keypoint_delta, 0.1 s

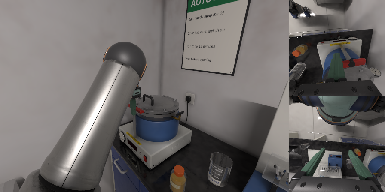R 182 87 70, 0 100 0, -62 0 79, 80. L -55 298 601, 2 99 17, -62 -12 78, 0. Camera 596, 0 33 94, 100 0 0

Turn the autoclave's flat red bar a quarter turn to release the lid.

R501500501 L500500501498500503504501496
